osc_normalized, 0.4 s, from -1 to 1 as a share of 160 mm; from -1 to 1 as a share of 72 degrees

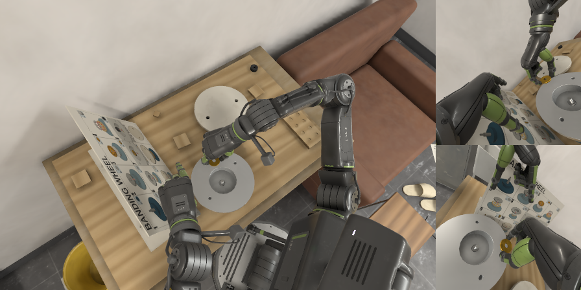R 417 -151 179, 4 2 -100, 71 70 4, 17, tips 15 25 124, 15 69 125, 6 45 63, -10 42 56, -22 42 51. L 451 -25 238, 28 -33 -90, -59 68 -43, 71, tips 15 12 123, 15 -104 124, 6 -43 74, -10 -40 67, -21 -39 60. Base. Camera 339 115 904, 11 -40 -91, -90 -44 8

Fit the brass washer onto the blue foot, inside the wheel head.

[-0.214, 0.093, -0.154, 0.001, 0.000, 0.062, 0.96, 0.000, 0.000, 0.000, 0.000, 0.000, 0.000, 0.000, 0.000, 0.000, 0.000, 0.000, 0.000, 0.000, 0.000, 0.000, 0.000, 0.000, 0.000, 0.000, 0.000, 0.000, -0.47, 0.000, 0.000, 0.000, 0.000, 0.000, 0.000, 0.000, 0.000, 0.000, 0.000, 0.000, 0.000, 0.000, 0.000, 0.000, 0.000, 0.000, 0.000]
